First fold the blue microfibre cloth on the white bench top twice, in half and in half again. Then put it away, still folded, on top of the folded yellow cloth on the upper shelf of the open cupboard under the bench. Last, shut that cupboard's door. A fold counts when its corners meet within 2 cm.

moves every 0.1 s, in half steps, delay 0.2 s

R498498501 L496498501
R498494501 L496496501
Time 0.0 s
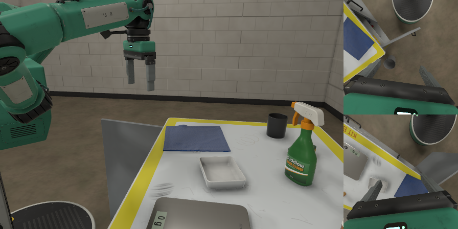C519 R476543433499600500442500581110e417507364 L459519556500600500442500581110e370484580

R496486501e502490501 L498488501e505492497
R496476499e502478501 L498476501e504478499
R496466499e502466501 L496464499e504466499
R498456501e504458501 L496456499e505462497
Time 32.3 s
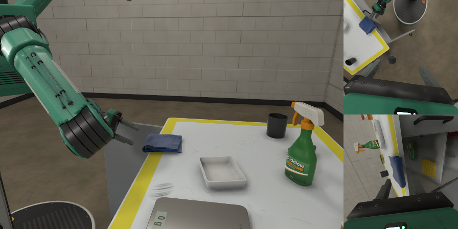C519 R465598468591540488460591505055e448560389 L459470556500600500442500581110e370435580

R527484431501478511500
R534482416503474513500
R535478410500474516500
R532478415498474516500
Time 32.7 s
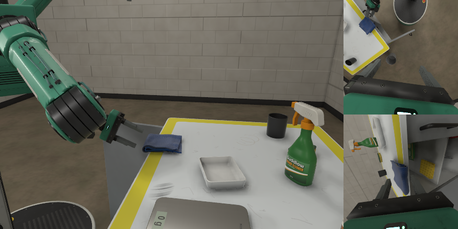C519 R470596457589546499454589501055e448545377 L459470556500600500442500581110e370435580

R525480432499478512500
R518486451499484510500
R509492475
hold
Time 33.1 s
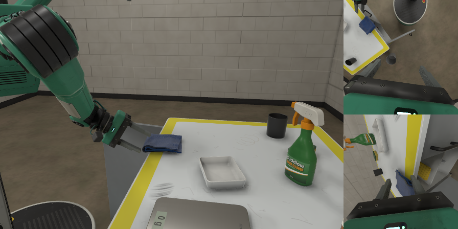C519 R477593442583554512447584492055e442506363 L459470556500600500442500581110e370435580

hold
hold
R496498499
hold
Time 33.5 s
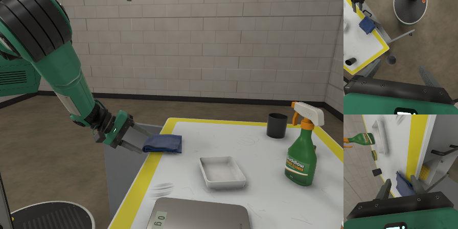C519 R478592439581556515445583490055e440499362 L459470556500600500442500581110e370435580

R503498505498502506500
R513496514498506516500
R519492522497510526500
R522490525497512532500
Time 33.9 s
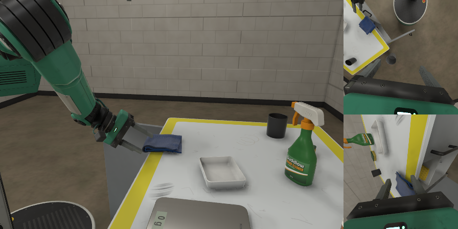C519 R479592440580559513442581490055e440499362 L459470556500600500442500581110e370435580

R524490527497514532500
R524490527497514532500
R524492525499512535500
R524492525501512535500
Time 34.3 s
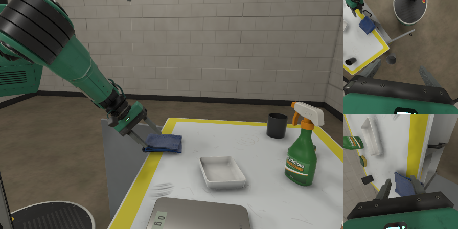C519 R484590445565576505425565494055e441501362 L459470556500600500442500581110e370435580

R524494525501512535497
R524496525501510535500
R526498526501510535493
R527500524502510536500
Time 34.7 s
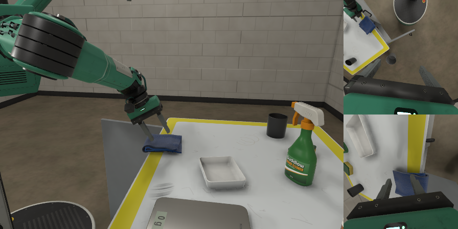C519 R489589450547588500412547500053e445508364 L459470556500600500442500581110e370435580

R527502522502508536493
R529502523503506534500e534540536
R529504523505506535494e536540543
R531504523505508535500
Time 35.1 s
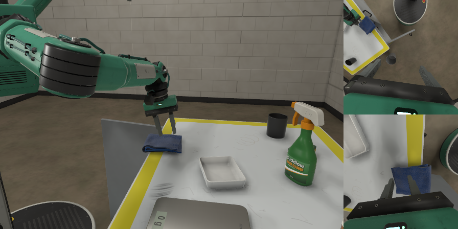C519 R496590456518598499402518507039e450519370 L459470556500600500442500581110e370435580

R527504522504506532495
R524502519505506528500
R515500513503504519500
R505500505
